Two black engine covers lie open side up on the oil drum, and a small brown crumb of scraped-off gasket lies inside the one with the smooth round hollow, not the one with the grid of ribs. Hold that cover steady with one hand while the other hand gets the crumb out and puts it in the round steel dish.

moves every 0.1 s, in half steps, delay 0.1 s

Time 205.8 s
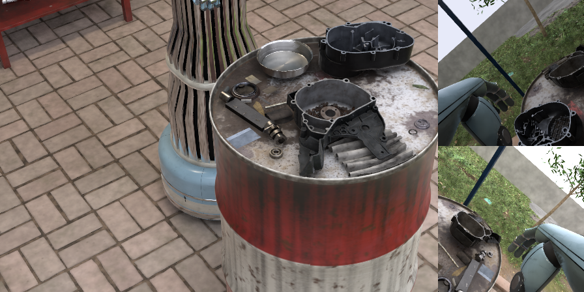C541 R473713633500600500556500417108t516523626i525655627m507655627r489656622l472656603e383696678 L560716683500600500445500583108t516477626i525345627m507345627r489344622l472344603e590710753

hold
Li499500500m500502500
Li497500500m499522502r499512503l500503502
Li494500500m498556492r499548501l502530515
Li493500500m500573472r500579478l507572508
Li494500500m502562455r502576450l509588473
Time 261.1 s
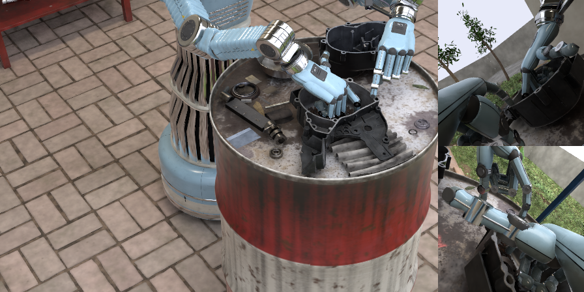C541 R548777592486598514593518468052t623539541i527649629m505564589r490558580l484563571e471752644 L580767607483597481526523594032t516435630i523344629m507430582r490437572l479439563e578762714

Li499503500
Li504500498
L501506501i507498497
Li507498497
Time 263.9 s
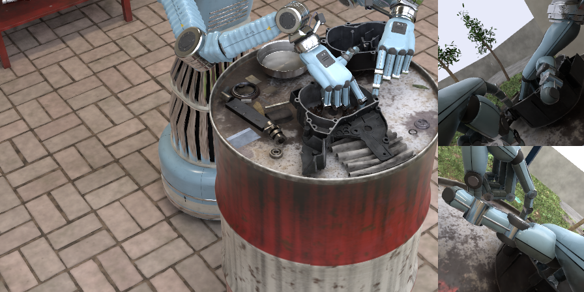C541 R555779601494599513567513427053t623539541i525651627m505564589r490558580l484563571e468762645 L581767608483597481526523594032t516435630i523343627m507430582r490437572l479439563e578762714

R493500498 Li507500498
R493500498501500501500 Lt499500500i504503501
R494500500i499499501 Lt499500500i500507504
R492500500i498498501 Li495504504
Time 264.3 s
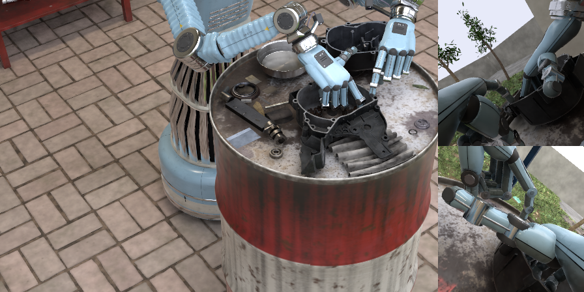C541 R554778601494599513567514427053t623539541i525652627m505564589r490558580l484563571e467762645 L581768608483597482526522594033t516436630i530342625m507430582r490437572l479439563e578762714

R492500500 Lt500499500i493504504
R497498500i499498501 L501502501t500498500i493504504
R503494500i500498500 Li493505504
R502490496501496501500i501499500 Li494506503
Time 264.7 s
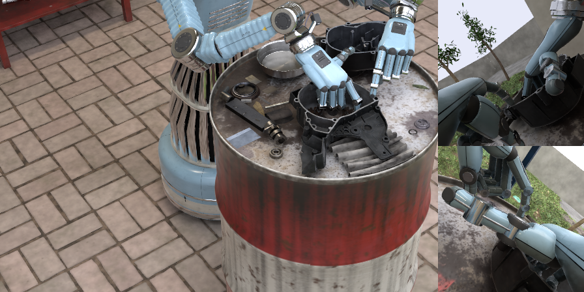C541 R553778601494599513567514427052t623539541i524649628m505564589r490558580l484563571e467762645 L580767608483597481526523594032t516435630i523344628m507430582r490437572l479439563e578762714

R496488493504488502500i502501499 L501504501t499501500i497507502
R492490488507484502500i501502500 Li502502500
R492492485504482502500i500502500 Li507499498
R492494485503482500500 Li507496496
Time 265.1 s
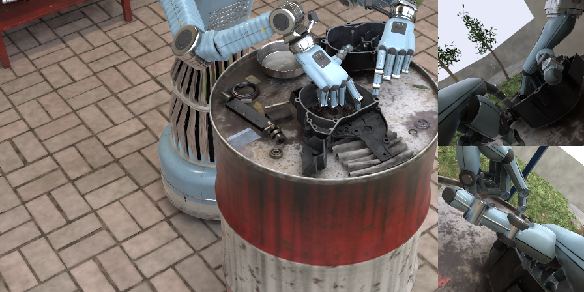C541 R551776599491598516573517434052t623539541i525650628m505564589r490558580l484563571e467759644 L580767608483597481526523594032t516436630i522345628m507430582r490437572l479439563e578762714

R491498487503482500500 Li508497496
R489500485503482500500 Li506500498
R489500485503482500500 Li502504502
R489498485503482500500 L500498500i496507505
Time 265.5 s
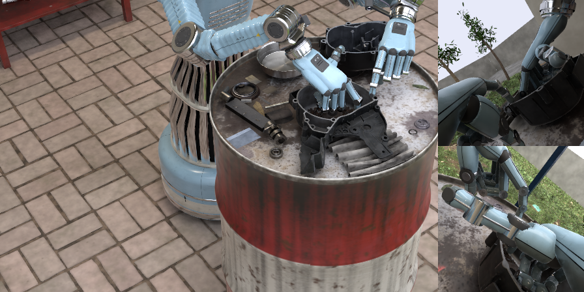C541 R550776596488598517582519445053t623539541i525651628m505564589r490558580l484563571e467756644 L581768608483597482526522594034t516437630i531341624m507430582r490437572l479439563e578762714

R489500485501482499500 Li492504504
R492500488501482499500 Li492504504
R492500491503486500500 L501502501i493505504
R495500494503492500500 Li494507504
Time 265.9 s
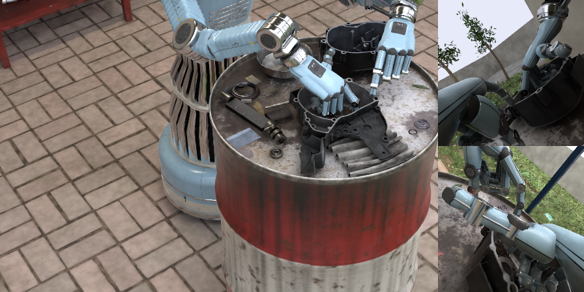C541 R547776593487598517588520457053t623539541i525651628m505564589r490558580l484563571e469753644 L580767607483597482526523594034t516437630i524343627m507430582r490437572l479439563e578762714

R499500499500496500500 Li496509503
Li500506502
Li505502500
R500500500 L501506501i507499498
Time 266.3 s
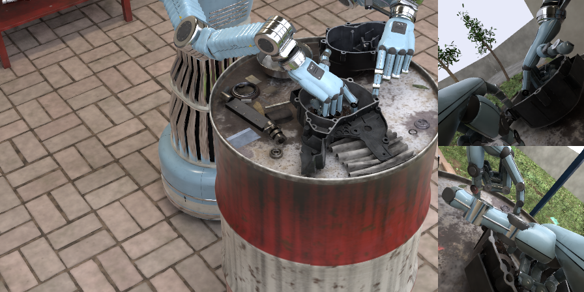C541 R547776592486598517590520460053t623539541i525651628m505564589r490558580l484563571e469753644 L580767608483597481526523594032t516437630i521346629m507430582r490437572l479439563e578762714

Li508497497
Li507497497
Li503500499
R500498500 L500502500i498503501
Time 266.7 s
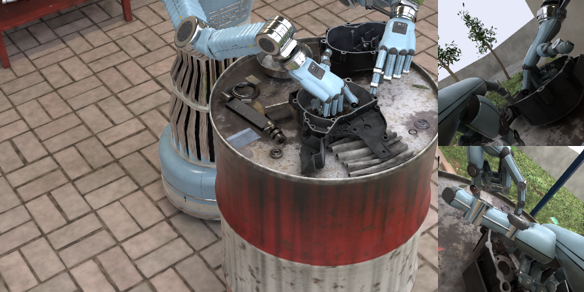C541 R547776592486598517590520460053t623539541i525651628m505564589r490558580l484563571e469753644 L581768608483597481526523594034t516437630i530341625m507430582r490437572l479439563e578762714

R500498503500506500500 Li492507504
R503500506497512500500 L499500501
R504502507497516500500 Li493505504
R504502510496518498500 Li493506504
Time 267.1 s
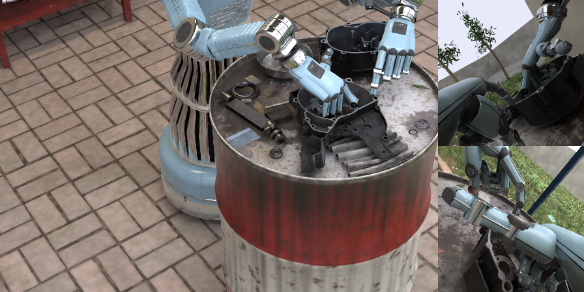C541 R547776593487598517587519454053t623539541i525651628m505564589r490558580l484563571e467755644 L580767608483597481526523594033t516437630i524344627m507430582r490437572l479439563e578762714

R504502510496518498500 L503504500i495506504
R504502510497518500500 Li499507503
R505502509497518500500 Li505506502
R505502509497518500500 Li507502500
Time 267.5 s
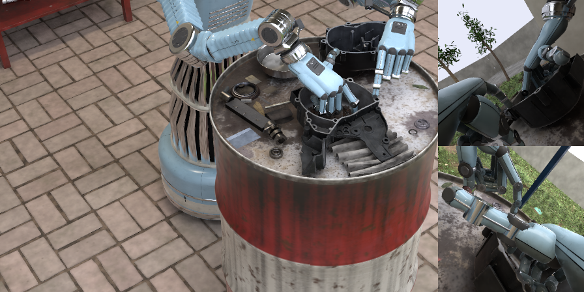C541 R548776595490598515579517441053t623539541i525651628m505564589r490558580l484563571e465758644 L580767607483597481526523594032t516437630i521346629m507430582r490437572l479439563e578762714

R505504509497518500500 Li507499498
R507506510496518498500 Li507497497
R505506509496514498500 Li505498497
R504508507497512500500 L499502501i501500499
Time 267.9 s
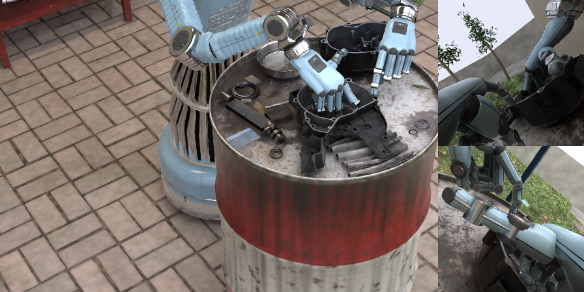C541 R550777597493599514571515431053t623539541i525651628m505564589r490558580l484563571e465761644 L581767608483597481526523594034t516437630i529343626m507430582r490437572l479439563e578762714

R503506506 Li495503502
R504502504500502500500 Li492506504
R506500503 Li492504504
Li493505504
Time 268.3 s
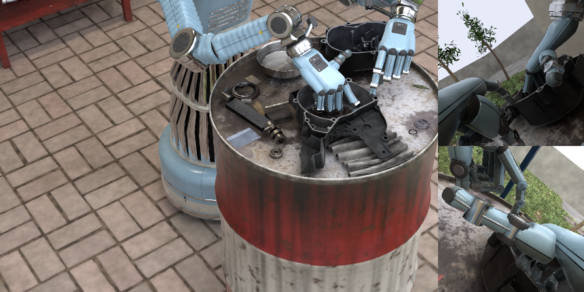C541 R550779598494599513568514428053t623539541i525651628m505564589r490558580l484563571e465762644 L580767608483597482526523594033t516437630i525343626m507430582r490437572l479439563e578762714

R501500501500496500500 Li495506504
R500500500500494500500 L501504501i498508504
R499500496501488499500 Li503508503
R497500494502482496500 Li507504501
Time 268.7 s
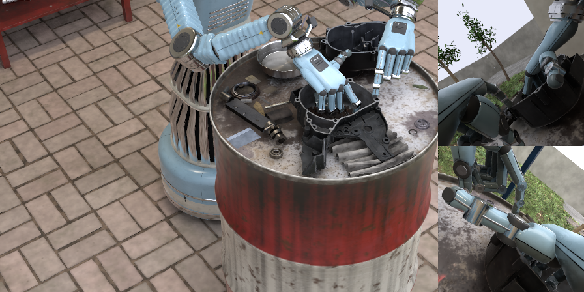C541 R551778598493599514572514432053t623539541i525651628m505564589r490558580l484563571e465762644 L580767608483597481526523594032t516437630i521345629m507430582r490437572l479439563e578762714

R496500493502478496500 Li507501499
R496500493500478497500 Li507498497
R498500491500478497500i501500499 Li505497497
R496502490503478497500 Li501498498
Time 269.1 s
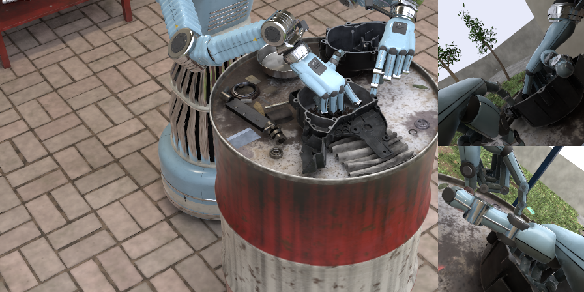C541 R550779596494599513581513443053t623539541i525651628m505564589r490558580l484563571e464761644 L581767608483597481526523594033t516437630i529344626m507430582r490437572l479439563e578762714

R496502490503478497500i501501498 Li496501500
R498502491502478496500 L500500500i492505503
R498502491502478496500i500501500 Li492506504
R496500490500478497500 Li493504504
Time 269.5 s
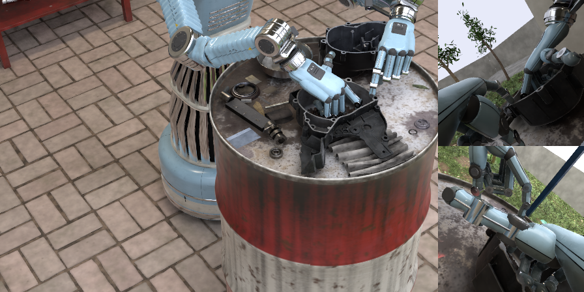C541 R550779594494599514590511458053t623539541i525651626m505564589r490558580l484563571e465759644 L580768608483597482526523594034t516437630i525343626m507430582r490437572l479439563e578762714

R498500491500480497500 Li495505504
R499500493501482499500 Li498507504
R499500493501484499500i500499501 Li502509504
R500500494501486499500 L501504501i506507502
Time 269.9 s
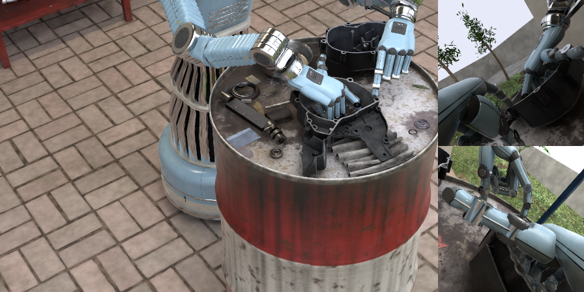C541 R549779592494599514596510474053t623539541i525652627m505564589r490558580l484563571e469755644 L580767608483597481526523594033t516437630i521345629m507430582r490437572l479439563e578762714

R500500497500488497500 Li507503500
R500500500499490499500i499500500l501499501 Li507500498
R500500500500490500500 Li505498497
R499498501501490499500l502498502 Li501498497
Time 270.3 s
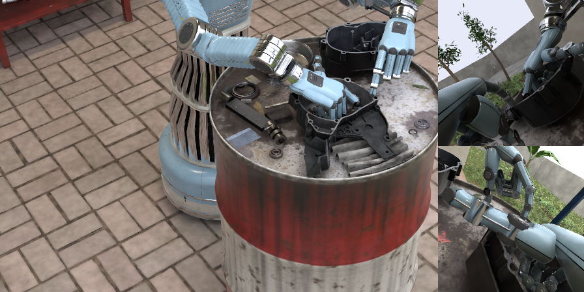C541 R549779592494599513598509482053t623539541i525651628m505564589r490558580l484563571e472752644 L581767608483597481526523594032t516437630i529345627m507430582r490437572l479439563e578762714

L500502500i495498499
R499500501500498500500 Li493500501
R500500500i501499500l501499500 Li493504504
Ri501498500 Li493504504
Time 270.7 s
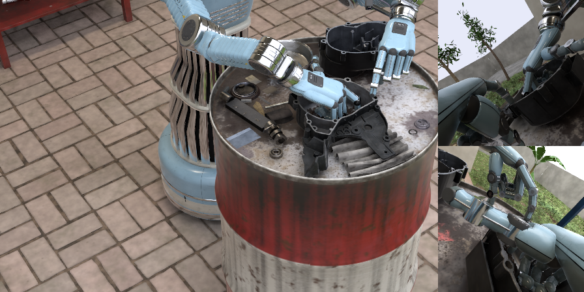C541 R549779592494599513599508486053t623539541i524651627m505564589r490557581l484562572e472752645 L581768608483597482526522594034t516437630i525342625m507430582r490437572l479439563e578762714

Li494505504
Ri500500501 Li498506504
Ri500501500 Li503507503
Rm500500501 Li507505501
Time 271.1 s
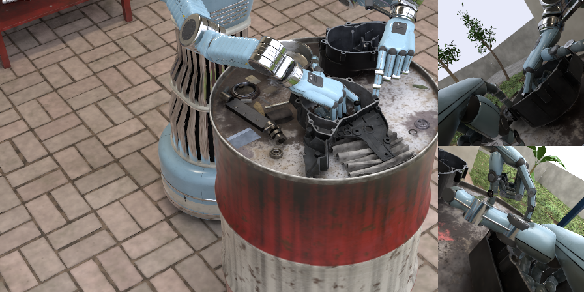C541 R549779592494599513599508485052t623539541i525650628m505564589r490557581l484562572e472751645 L580767607483597481526523594033t516437630i520345629m507430582r490437572l479439563e578761714

R500500500 L501504501i507501499
Li507498497
Rl501500500 Li505497497
Rm500500499l500500501 Li502498497
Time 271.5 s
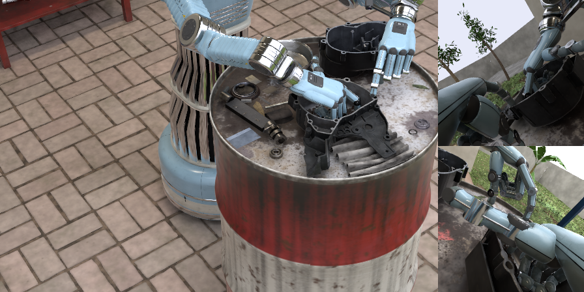C541 R549779592494599513599508486053t623539541i525651627m505564589r490557581l484562572e472751645 L581767608483597481526523594033t516437630i529344627m507430582r490437572l479439563e578762714

Ri499500500 Li497499499
R500500500 Li493502502
Ri499501501 Li492504504
Ri499501501l501499501 Li493504504
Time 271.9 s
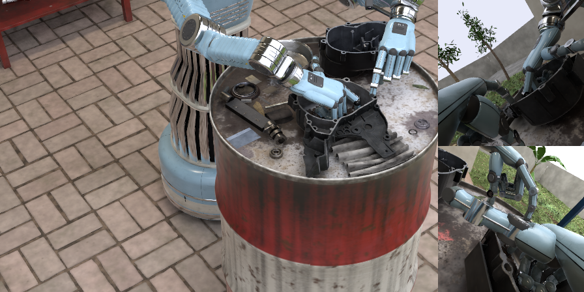C541 R549779591494599513599508485053t623539541i524651627m505564589r490558581l483563572e473751645 L581768608483597482526522594034t516437630i525342625m507430582r490437572l479439563e578762714

Rl501499500 Li494504504
Ri500499500 Li498506504
Ri501498499 Li503507503
Ri502499499 Li507505502
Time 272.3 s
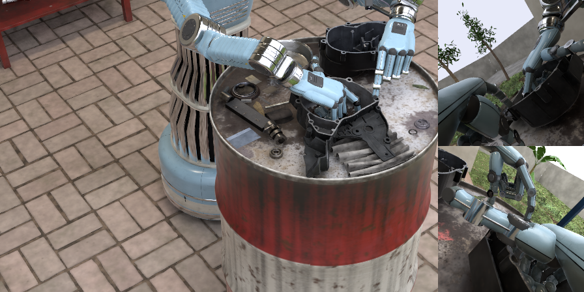C541 R549779591494599513599508485053t623539541i524651628m505564589r490558581l484563571e472751645 L580767607483597481526523594033t516437630i520344629m507430582r490437572l479439563e578762714

R499500501i503499498 Li507501499
Ri501500500 Li507498497
R500500500 Li505496496
Ri499501501l501498501 Li502497497
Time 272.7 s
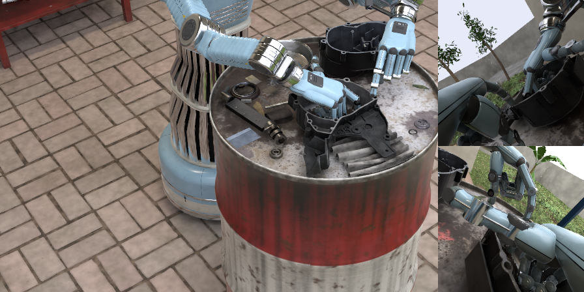C541 R549779592494599513599508486052t623539541i526650627m505564589r490558581l484563571e472752645 L581767608483597481526523594033t516437630i529344627m507430582r490437572l479439563e578762714

Ri498501501 Li496499499
Ri498500501 Li493503502
Ri497500501 Li492506504
Ri498499501l500499500 Li493505504
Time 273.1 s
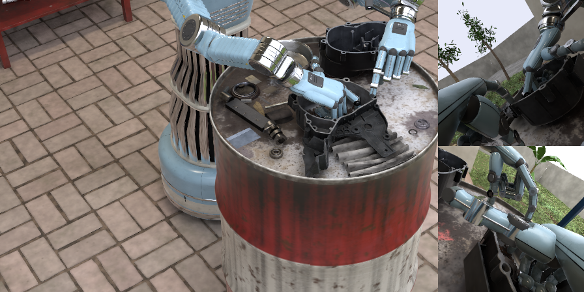C541 R549779592494599513599508486053t623539541i524652628m505564589r490557581l484562572e472751645 L581768608483597482526522594034t516437630i524343626m507430582r490437572l479439563e578762714

Ri499498500 Li495505504
Ri501498499 Li498505504
Ri503499499 Li503506504
Ri505499499 Li507507502
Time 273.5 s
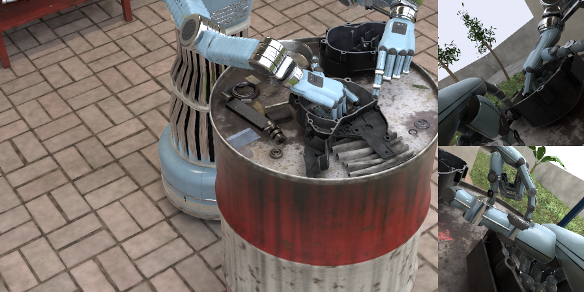C541 R549779592494599513599508485052t623539541i523650627m505564589r490557581l483562571e472751645 L581767607483597481526523594033t516437630i520344629m507430582r490437572l479439563e578762714

Ri504501499 Li507502500
Ri500501500 Li507497497
Li505496496
Ri498500501 Li502496496
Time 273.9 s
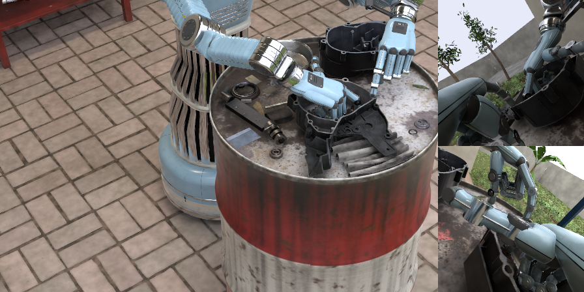C541 R549779592494599513599508486053t623539541i527651627m505564589r490557581l483562571e472751645 L581767608483597481526523594033t516437630i528344627m507430582r490437572l479439563e578762714

Li497499498
Ri498500501 Li493501501
Ri497500501 Li492505504
Ri497500501 Li492504504
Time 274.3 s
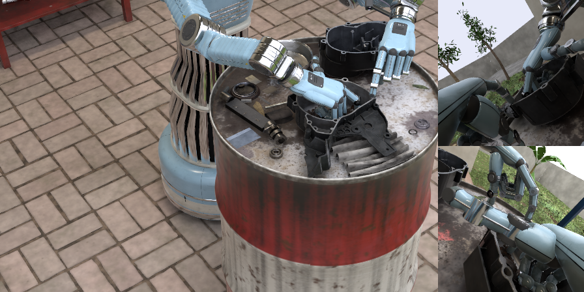C541 R549779592494599513599508486053t623539541i525651628m505564589r490557581l483562571e472751645 L581768608483597482526522594034t516437630i525342625m507430582r490437572l479439563e578762714

Ri498499500 Li495505504
Ri500499500 Li499506504
Ri502499499 Li504507504
Ri504500498 Li507507502
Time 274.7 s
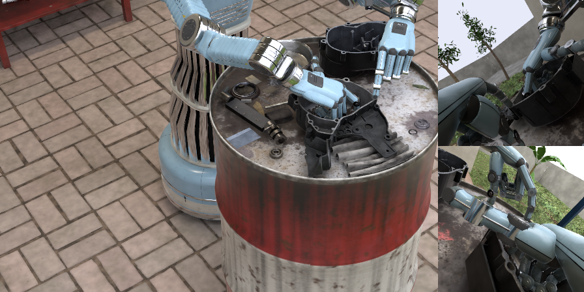C541 R549779592494599513599508485052t623539541i523650628m505564589r490557581l483562571e472751645 L581767607483597481526523594033t516437630i520345629m507430582r490437572l479439563e578762714

Li507503500
Ri501501500 Li507499498
Ri499501501 L499504501i505496496
Li501495496
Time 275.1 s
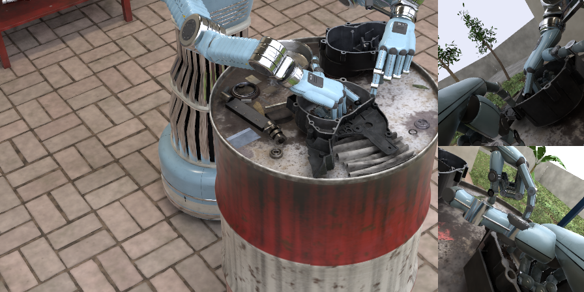C541 R549779592494599513599508485053t623539541i526651627m505564589r490557581l483562571e472751645 L581767608483597481526523594032t516437630i529345628m507430582r490437572l479439563e578762714

Li496496497
R500498500i498500501 L499496499t500501498i486511502
R500496500 L499480496t500502497i487518503
R500496500i497500501 L498466489500496500500i492518503
